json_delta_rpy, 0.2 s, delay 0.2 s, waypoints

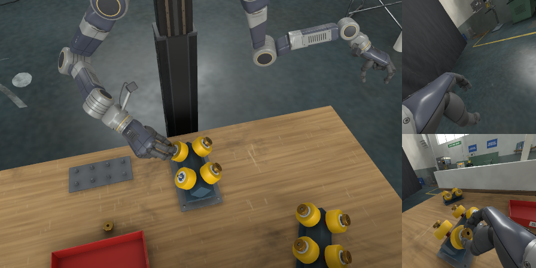R 424 -131 129, 1 72 -69, 99 10 13, 21, tips 15 28 124, 24 63 125, 6 65 125, -11 43 56, -22 42 51. L 266 698 81, 19 16 -97, -49 -84 -23, 62, tips 15 -8 124, 24 -85 125, 6 -85 125, -10 -40 67, -21 -39 59. Base. Camera 1009 -188 870, -63 16 -76, 26 97 0

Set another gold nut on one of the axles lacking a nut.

{"right": {"position": {"x": 0.5, "y": 1.5, "z": -1.6}, "rotation": {"roll": -5.5, "pitch": 23.3, "yaw": -25.3}, "grip": 0.07, "thumb": {"thumb_x": 2.2, "thumb_y": 15.9, "thumb_z": -4.7}, "index": {"index_x": -1.6, "index_y": -8.4, "index_z": -2.5}, "middle": {"middle_x": -0.3, "middle_y": -7.9, "middle_z": -2.8}, "ring": {"ring_x": -0.2, "ring_y": 0.4, "ring_z": -0.3}, "little": {"little_x": 0.8, "little_y": -0.9, "little_z": 1.0}}, "left": {"position": {"x": 0.0, "y": 0.7, "z": -1.0}, "thumb": {"thumb_x": 0.1, "thumb_y": -0.5, "thumb_z": 0.0}, "index": {"index_x": 0.0, "index_y": 0.6, "index_z": 0.0}, "middle": {"middle_x": 0.0, "middle_y": -0.2, "middle_z": 0.0}, "ring": {"ring_x": 0.0, "ring_y": -0.4, "ring_z": -0.4}, "little": {"little_x": 0.2, "little_y": 0.0, "little_z": 0.0}}, "base": {"forward": 0.0, "left": -0.3, "turn_left": 0.0}}
